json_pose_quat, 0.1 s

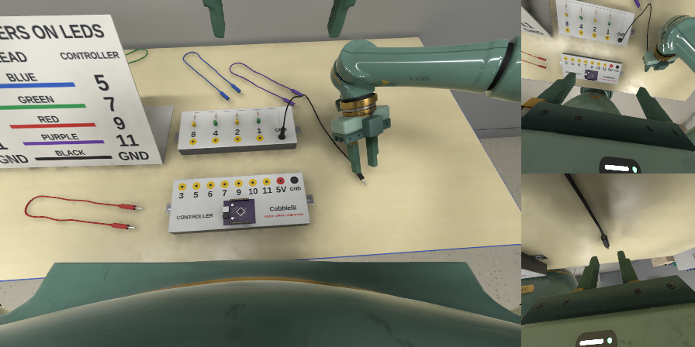R 396 -241 45, -65 -28 -71, 40 -92 0, 34. L 412 -18 344, 0 0 -100, 0 -100 0, 110. Base. Head 0 66. Camera 182 0 473, 41 0 -91, 0 -100 0
{"right": {"position": [0.396, -0.241, 0.045], "rotation": [0.076, 0.904, 0.187, -0.376], "gripper": 0.034}, "left": {"position": [0.412, -0.018, 0.344], "rotation": [0.000, 1.000, 0.000, 0.000], "gripper": 0.110}, "base": [0.000, 0.000, 0.000], "head": [-0.001, 1.151]}

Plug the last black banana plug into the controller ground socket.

{"right": {"position": [0.395, -0.242, 0.030], "rotation": [0.072, 0.906, 0.178, -0.377]}}
